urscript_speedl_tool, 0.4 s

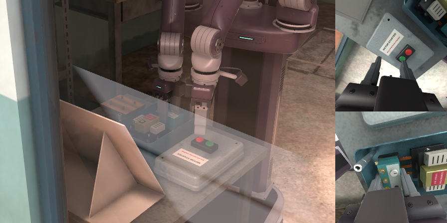R 22 769 1450, 0 100 0, -62 0 -78, 43. L 103 681 1237, 0 100 0, 21 0 98, 47. Base. Camera 827, 1 46 89, 100 -2 0

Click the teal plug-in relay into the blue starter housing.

speedl(in_tool([-0.001, 0.000, -0.016, -0.01, 0.00, 0.00]), a=5) # right
rq_move(97) # right
speedl(in_tool([0.000, -0.002, 0.001, 0.00, 0.00, 0.00]), a=5) # left
rq_move(126) # left
set_base([0.000, 0.000, 0.000])
